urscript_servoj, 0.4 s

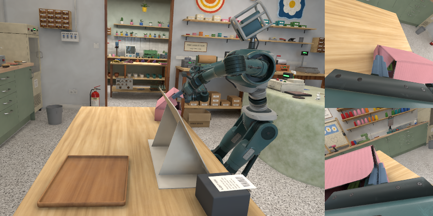R joints 72 27 -121 118 -26 -103 120, 481 -102 921, 100 -5 -4, -6 -100 -6, 2. L joints 99 56 -115 132 28 -55 98, 483 154 965, 75 -23 -62, -14 -97 19, 0. Torso joints 386. Base. Camera 513 1545 1244, 3 -97 -24, -100 -4 5
servoj([1.2653, 0.4765, -2.1185, 2.0539, -0.4542, -1.8026, 2.0899]) # right
rq_move(250) # right
servoj([1.7308, 0.9714, -2.0128, 2.2961, 0.4814, -0.9670, 1.7105]) # left
rq_move(255) # left
set_torso([0.386])
set_base([0.000, 0.000, 0.0000])

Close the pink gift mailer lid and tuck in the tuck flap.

servoj([1.2618, 0.4766, -2.1141, 2.0487, -0.4389, -1.7998, 2.0885]) # right
rq_move(255) # right
servoj([1.8165, 0.8354, -1.8546, 1.9305, 1.4113, -0.9825, 1.2327]) # left
rq_move(254) # left
set_torso([0.387])
